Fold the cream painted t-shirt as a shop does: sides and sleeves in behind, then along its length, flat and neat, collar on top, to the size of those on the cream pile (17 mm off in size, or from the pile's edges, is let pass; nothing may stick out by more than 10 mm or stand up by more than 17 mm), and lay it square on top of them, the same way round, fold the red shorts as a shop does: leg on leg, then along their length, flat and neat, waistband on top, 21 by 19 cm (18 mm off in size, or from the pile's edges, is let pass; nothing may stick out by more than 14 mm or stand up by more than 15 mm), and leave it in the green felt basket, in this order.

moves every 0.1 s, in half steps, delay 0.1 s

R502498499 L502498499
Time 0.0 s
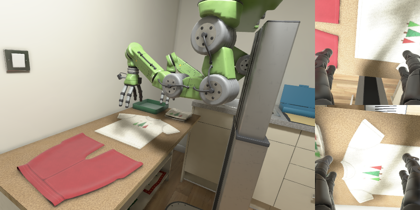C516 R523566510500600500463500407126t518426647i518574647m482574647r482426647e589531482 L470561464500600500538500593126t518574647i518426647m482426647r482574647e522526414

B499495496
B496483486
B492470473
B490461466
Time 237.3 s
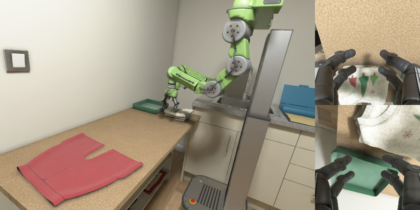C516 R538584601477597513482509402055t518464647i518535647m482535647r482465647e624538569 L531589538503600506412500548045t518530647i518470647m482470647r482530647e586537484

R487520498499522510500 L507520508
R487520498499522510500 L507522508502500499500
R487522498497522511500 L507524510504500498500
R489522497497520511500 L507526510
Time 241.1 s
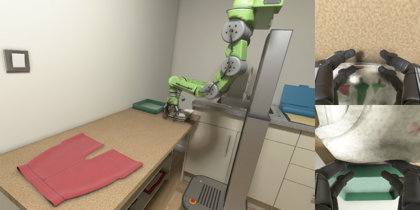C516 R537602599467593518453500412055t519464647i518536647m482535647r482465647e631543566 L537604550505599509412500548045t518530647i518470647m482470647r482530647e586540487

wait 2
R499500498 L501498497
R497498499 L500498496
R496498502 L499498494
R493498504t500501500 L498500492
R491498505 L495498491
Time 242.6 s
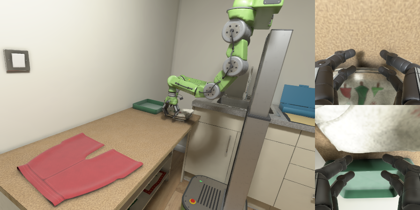C516 R533600601468593518453500412055t518465647i518536646m482535647r482465647e627542567 L534602544505599509412500548046t518531647i518469647m482469647r482531647e586540485

R501466497501494497500 L494476489t500502500i500498500m500498500r500502500
R502464499502492495500t500498500i500502500m500502500r500498500 L493474488t500502500i500498500m500498500r500502500
R502464499502492495500 L495476487t500503500i500496500m500496500r500504500
R502464499502490495500t500498500i500502500m500502500r500498500 L497476486t500502500i500498500m500498500r500502500
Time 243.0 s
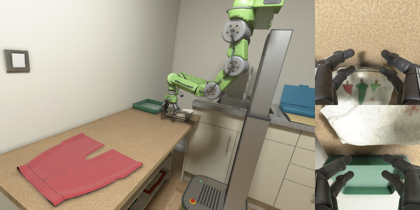C516 R533593601469594517457502410058t518463647i518537646m482537647r482463647e625540568 L532597542505599509412500548050t518533647i518467647m482467647r482533646e586539484

R505468497502488495500i500502500m500502500r500498500 L496476489t500504500i500496500m500496500r500504500
R510470497502486495500t500498500i500502500m500502500r500498500 L498476488t500502500i500498500m500498500r500502500
R515472499502482492500t500497500i500503500m500503500r500497500 L498478488t500504500i500495500m500495500r500505500
R520472498501480490500t500498500m500502500 L500478487498500501500t500502500i500498500m500498500r500502500
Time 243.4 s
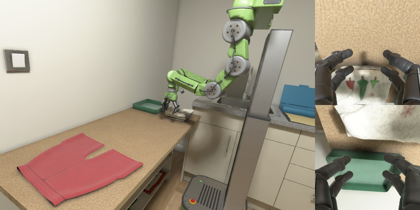C516 R534588600471594516464505407061t518461647i518539646m482539647r482461647e625540568 L531593540505599509412500548057t518537647i518464647m482464647r482536646e587538484

R524472498503476489500t500497500i500504500m500504500r500496500 L499476489t500505500i500495500m500495500r500505500
R529474498503472489500i500502500m500502500r500498500 L499478489498500501500t500502500i500498500m500498500r500502500
R531474499502470487500t500496500i500504500m500504500r500496500 L499478489498500501500t500505500i500494500m500494500r500506500
R533472498502468487500t500498500i500502500m500502500r500498500 L500478487496500502500t500502500i500498500m500498500r500502500
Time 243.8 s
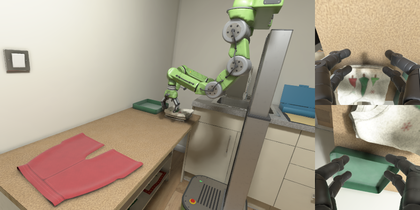C516 R539582600476596513484509402068t518458647i518542646m482542647r482458647e626538568 L531588537504600508412500548065t518541647i518460647m482460647r482540646e587537483

R536474499502466487500t500496500i500505500m500505500r500495500 L500476488t500505500i500494500m500494500r500506500
R538476498502464487500t500498500i500502500m500502500r500498500 L500478488496500502500t500502500i500498500m500498500r500502500
R538476498502464487500t500495500i500505500m500505500r500495500 L500478488496500502500t500505500i500494500m500494500r500506500
R538476498504464486500t500498500i500502500m500502500r500498500 L500480488t500502500i500498500m500498500r500502500
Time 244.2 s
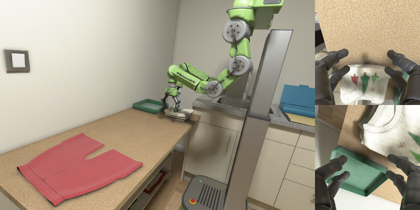C516 R547576600482598509509511401075t518454647i518546646m482546647r482454647e628536568 L531584535503600506412500548073t518545647i518455647m482455647r482545647e587536483

R537478501502462487500t500496500i500505500m500505500r500495500 L500480487498500501500t500505500i500494500m500494500r500506500
R536480499502462487500t500498500i500502500m500502500r500498500 L500480487496500502500t500502500i500498500m500498500r500502500
R534482500501464490500t500496500i500504500m500505500r500495500 L498480488t500505500i500495500m500495500r500505500
R534482500501466490500t500498500i500502500m500502500r500498500 L499482489496500500500t500502500i500498500m500498500r500502500
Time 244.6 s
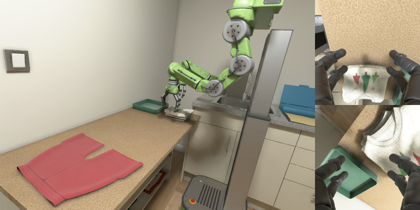C516 R553573600487599507533511406083t518451647i518549647m482549647r482451647e629534568 L530580532502600505412500547082t518549647i518451647m482451647r482549647e588535482

R530484502500468491500t500496500i500504500m500504500r500496500 L500482487t500504500i500496500m500496500r500504500
R528484501500468491500t500499500i500502500m500501500r500499500 L500482487498500501500t500501500i500499500m500499500r500501500
R525486500500468491500t500497500i500504500m500503500r500497500 L498484488498500501500t500504500i500496500m500496500r500504500
R525486500501468493500t500499500i500501500m500501500r500499500 L498486488t500501500i500499500m500499500r500501500
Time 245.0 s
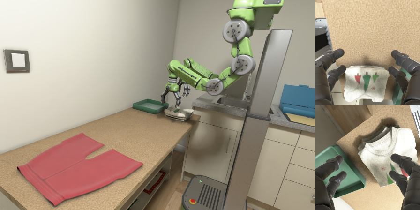C516 R560569600492600504557508418089t518447647i518553647m482552647r482448647e632530567 L530576530501600503412500547088t518552647i518448647m482448647r482552647e587533482

R523488501499470494500t500497500i500503500m500503500r500497500 L498486488498500501500t500503500i500496500m500496500r500504500
R523488501499470494500t500499500i500501500m500502500 L499486485496500502500t500501500i500498500m500498500r500502500
R522488502498470492500t500497500i500503500m500503500r500497500 L498486488t500503500i500497500m500497500r500503500
R520490503499472494500t500499500i500502500 L498488488
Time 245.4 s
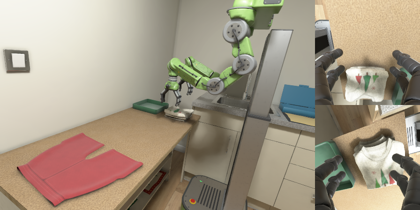C516 R565566600496600502574505433094t518445647i518555647m482555647r482445647e633527567 L529573527501600501412500548094t518555647i518445647m482445647r482555647e588531482

R518492504499474494500t500498500i500503500m500502500r500498500 L499490489498500501500t500502500i500498500m500498500r500502500
R517494502498478496500m500502500 L499490489
R513494502498482496500t500498500 L500492491t500501500
R511496499499486498500 L499494494i500499500m500499500r500501500
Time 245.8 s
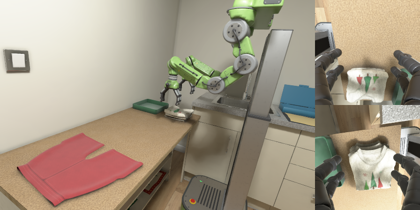C516 R568565601499600500585501447098t518443647i518557647m482557647r482443647e634524567 L528571525500600500412500548098t518557647i518443647m482443647r482557647e588530481

R509496500499492498500
R504496500499496498500 L501498497
hold
R502500499500498500500
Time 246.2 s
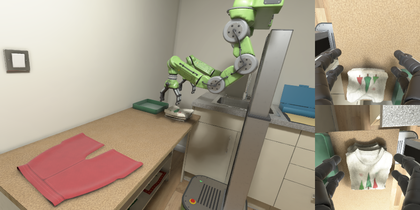C516 R569564601501600500588499452100t518442647i518558647m482558647r482443647e634523567 L528571524500600500412500548099t518558647i518443647m482443647r482557647e588530481

hold
hold
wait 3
R504498498
hold
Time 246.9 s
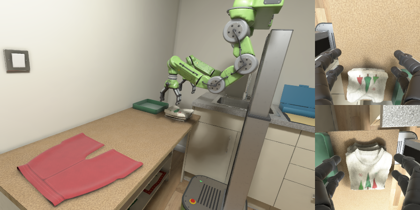C516 R569565601501600500588499453100t518442647i518558647m482558647r482443647e634523567 L528571524500600500412500548099t518558647i518443647m482442647r482557647e588530481

hold
hold
R503500496500502500500t500506500i500496500m500496500r500503500
R506500494500506500500t500512500i500490500m500490500r500509500
R510502490500512500500t500512500i500488500m500489500r500510500
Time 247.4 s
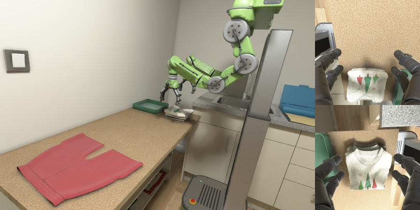C516 R570565601501600500588499452095t518445647i518556647m482556647r482444647e635523567 L528571524500600500412500548099t518558647i518443647m482442647r482557647e588530481

R515502485501516502500i500488500m500489500r500510500
R519504481503520501500t500504500i500488500m500489500r500511500
R523504476500526500500t500503500i500488500m500488500r500511500
R526506472500532500500t500505500i500488500m500488500r500511500e530500484
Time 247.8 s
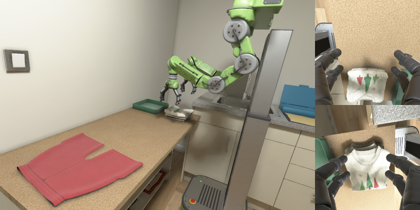C516 R573565597500600500579500439068t518456647i518539647m482540647r482459647e639525564 L528571524500600500412500548099t518558647i518443647m482442647r482557647e588530481

R528510469500536500500t500507500i500488500m500488500r500512500
R531512465500538500500t500509500i500488500m500488500r500512500
R531514465500538500500t500512500i500495500m500493500r500512500
R530514468500538500500t500512500i500494500m500494500r500506500
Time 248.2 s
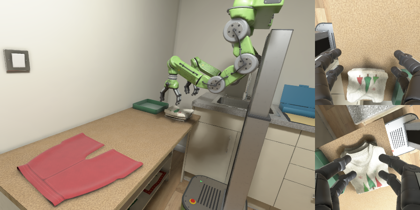C516 R579568591500600501560501420045t518466647i518527647m482527647r482472647e647527560 L528571524500600500412500547099t518558647i518443647m482442647r482557647e588530481

R528514469498538501500t500506500i500498500m500498500r500503499
R527516470499536503500t500506498i500486497m500487497r500512496
R527518470501536502500t500503500i500498500m500498500r500502500
R525518471500534500500t500506499i500493498m500493498r500507498
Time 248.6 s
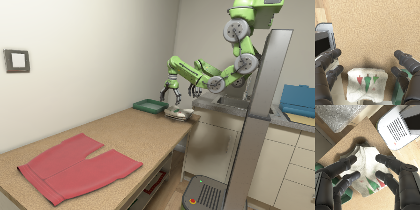C516 R584571584499600502537502407027t518475646i518518646m482519646r482481645e654530558 L528571524500600500412500548099t518558647i518443647m482442647r482557647e588530481

R523518471498534501500t500515496i500484494m500483494r500516494
R520520473498532501500t500501501i500504501m500503501r500497501
R519520476498532501500t500497501
R515520478500530500500r500488504
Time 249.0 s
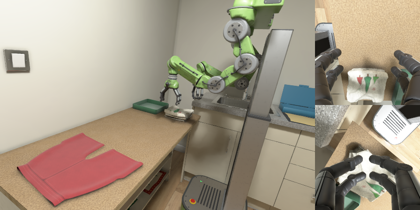C516 R589575579498600501514501401022t518480646i518518646m482517646r482483645e661533557 L528571524500600500412500548099t518558647i518443647m482442647r482557647e588530481

R514520479500528500500
R512522480498528501500
R511522483499528503500m500501500
R508522482501526502500
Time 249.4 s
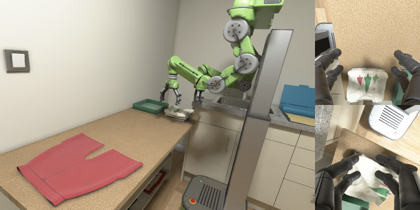C516 R591580575498600502494501400030t518477646i518523647m482522647r482478647e665535557 L528571524500600500412500548099t518558647i518443647m482442647r482557647e588530481

R507522483501526502500
R505524484498526501500
R502526487498526501500
R502530487499526503500
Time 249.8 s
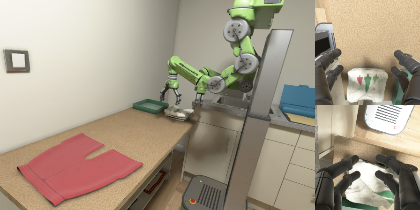C516 R591585572498600502475501403030t518477646i518523647m482523647r482478647e667536558 L528571524500600500412500548099t518558647i518443647m482442647r482557647e588530481

R502534487499526503500
R502534487499524503500
R500532488501522502500
R501532490501518502500
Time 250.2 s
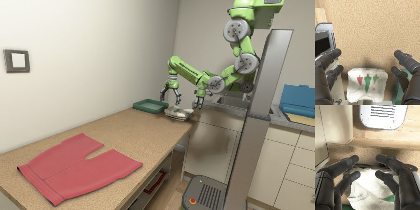C516 R592592570497600503459501409030t518477646i518523647m482523647r482478647e669538559 L528571524500600500412500548099t518558647i518443647m482442647r482557647e588530481

R501532493499514503500
R503530496498508501500
R502526499
R500524500
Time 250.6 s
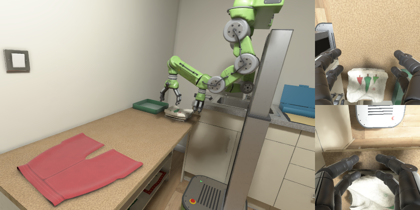C516 R592598569497600502453500412030t518477646i518523647m482523647r482478647e670539559 L528571524500600500412500548099t518558647i518443647m482442647r482557647e588530481

R500524500
R500520500501500502500
R498512501
R498506501
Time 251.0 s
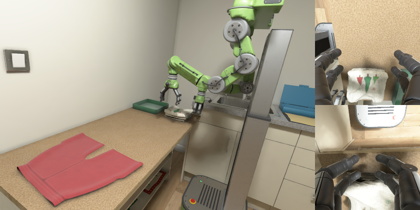C516 R591603569496600503452501412030t518477646i518523647m482523647r482478647e670539559 L528571524500600500412500548099t518558647i518443647m482442647r482557647e588530481

R498502501
R496500502
R495498503
R495498503
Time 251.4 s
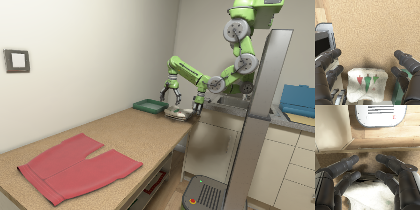C516 R590603570496600503452500412030t518477646i518523647m482523647r482478647e669539559 L528571524500600500412500548099t518558647i518443647m482442647r482557647e588530481

R495498503
R493500504
R491500505
R491500505
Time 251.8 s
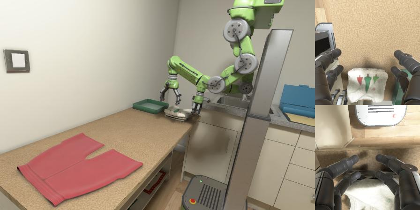C516 R588603571496600503453500412030t518477646i518523647m482523647r482478647e667540559 L528571524500600500412500548099t518558647i518443647m482442647r482557647e588530481

R491498505
R491498505
R493500504
R495500503
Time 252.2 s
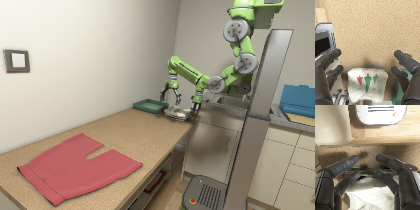C516 R587603572496600503452500412030t518477646i518523647m482523647r482478647e665540559 L528571524500600500412500548099t518558647i518443647m482442647r482557647e588530481

R496500502
R496498502
hold
hold
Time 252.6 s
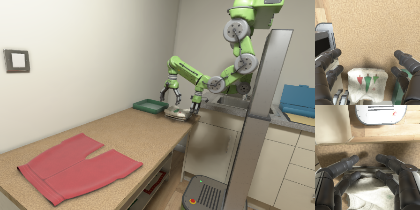C516 R586603572496600503452500412030t518477646i518523647m482523647r482478647e664541559 L528571524500600500412500548099t518558647i518443647m482442647r482557647e588530481

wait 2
R504500498
R507500496
R514500492
R518498490
R521496489
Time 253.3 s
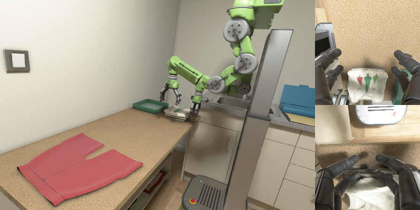C516 R587603571496600503453501412030t518477646i518523647m482523647r482478647e667540559 L528571524500600500412500548099t518558647i518443647m482442647r482557647e588530481

R521494489
R519494489
R515488490
R513474491
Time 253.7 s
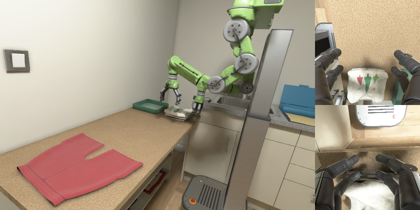C516 R591602570496600503453501412030t518477646i518523647m482523647r482478647e670539559 L528571524500600500412500548099t518558647i518443647m482442647r482557647e588530481

R512458493
R511448494
R511446494
R511448496
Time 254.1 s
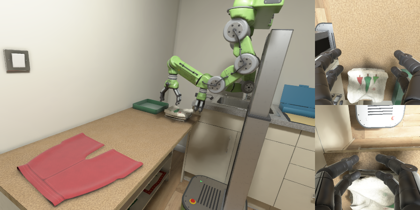C516 R593593568495600503452500412030t518477646i518523647m482523647r482478647e673537559 L528571524500600500412500548099t518558647i518443647m482442647r482557647e588530481

R514452497
R515454499501498502500
R516454500502496504500
R517458502505496504500
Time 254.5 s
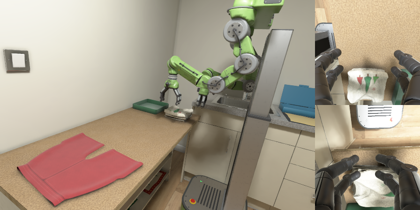C516 R596583568494600503453500412030t518477646i518523647m482523647r482478647e675535559 L528571524500600500412500548099t518558647i518443647m482442647r482557647e588530481

R515464503505496504500
R512474500
R507482501
hold
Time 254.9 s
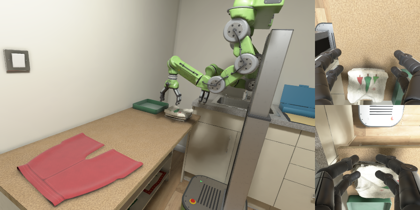C516 R598576568492600505455501411030t518477646i518523647m482523647r482478647e678533559 L528571524500600500412500548099t518558647i518443647m482442647r482557647e588530481

R503498501500500500500
hold
hold
hold
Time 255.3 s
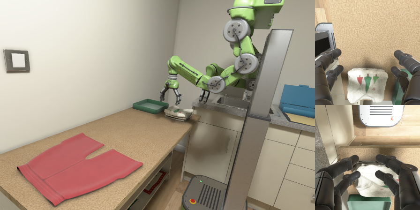C516 R599576568492600505455501411030t518477646i518523647m482523647r482478647e678532559 L528571524500600500412500548099t518558647i518443647m482442647r482557647e588530481

B500502500
B500507500
B501512500
B502518500
L498500492500500500500 B502523500
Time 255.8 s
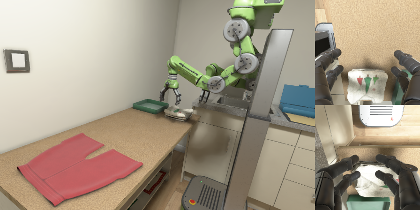C516 R598576566492600505455500411030t518477646i518523647m482523647r482478647e676532555 L527571522500600500412500548099t518558647i518443647m482442647r482557647e585530478

B502528500
L498500496 B502533500
B503538500
B503542500
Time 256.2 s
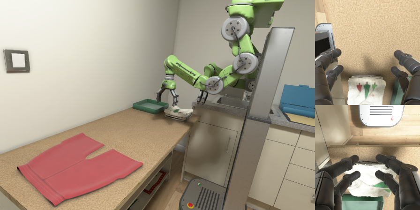C516 R591576556492600505455501411030t518477646i518523647m482523647r482478647e669532544 L520571512500600500412500548099t518558647i518443647m482442647r482557647e578530466

B503546500
B503550500
B504554500
B504558500
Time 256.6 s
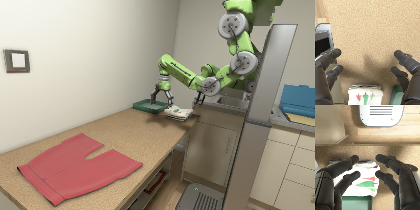C516 R580576539492600505455501411030t518477646i518523647m482523647r482478647e658532527 L509571495500600500412500548099t518558647i518443647m482442647r482557647e567530449

B505561500
B505563500
B505565500
B504568500
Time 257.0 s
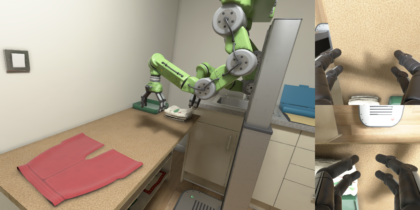C516 R566576518492600505455501411030t518477646i518523647m482523647r482478647e644532505 L495571474500600500412500548099t518558647i518443647m482442647r482557647e553530428

B505570500
B505571500
B505572501
B505572501
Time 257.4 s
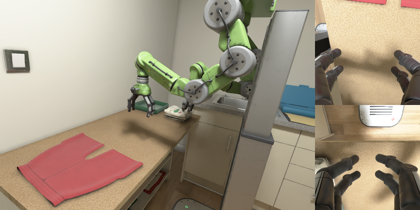C516 R551576493492600505455501411030t518477646i518523647m482523647r482478647e628532481 L480571449500600500412500548099t518558647i518443647m482442647r482557647e538530403

B505572500
B505572500
B505571500
B506570500
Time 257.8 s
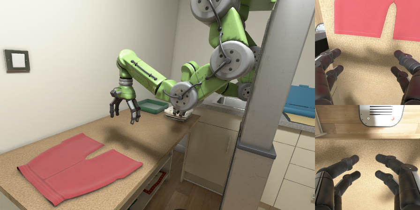C516 R537576471492600505455501410030t518477646i518523647m482523647r482478647e616532462 L466571427500600500412500547099t518558647i518443647m482442647r482557647e526530384

B505569500
B505567500
B505564500
B505562500
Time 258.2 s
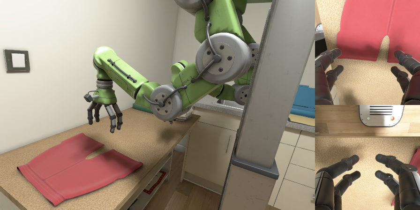C516 R519576444492600505455501410030t518477646i518523647m482523647r482478647e597532432 L448571400500600500412500547099t518558647i518443647m482442647r482557647e507530354

B504559500
B504555500
B503551500
B503548500
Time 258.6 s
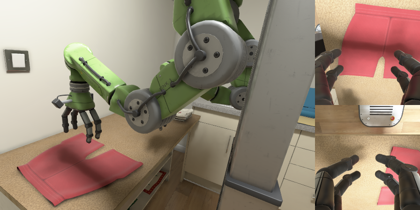C516 R506576424492600505455501410030t518477646i518523647m482523647r482478647e585532413 L435571380500600500412500547099t518558647i518443647m482442647r482557647e494530335

B503544500
B503540500
B503535500
B502530500
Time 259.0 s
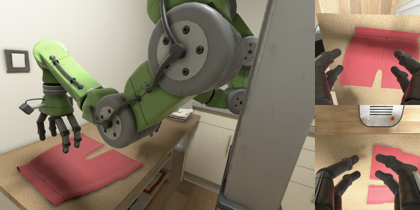C516 R498576410492600505455501410030t518477646i518523647m482523647r482478647e577532401 L427571366500600500412500547099t518558647i518443647m482442647r482557647e487530323

B502525501
B501520500
B501515500
B501510500
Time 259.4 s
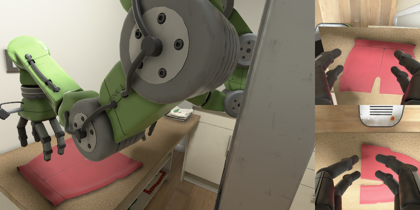C516 R492576400492600505455501410030t518477646i518523647m482523647r482478647e571532391 L421571356500600500412500547099t518558647i518443647m482442647r482557647e481530313

hold
hold
hold
hold
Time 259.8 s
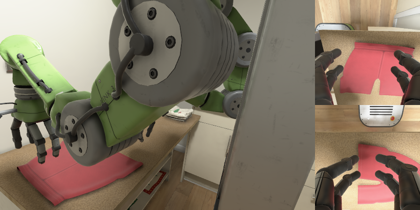C516 R491576399492600505456501410030t518477646i518523647m482523647r482478647e570532390 L420571355500600500412500547099t518558647i518443647m482442647r482557647e480530312

hold
hold
hold
R496498500500498500500t500499500i500501500m500501500r500498500 L499500498t500495500i500504500m500504500r500496500
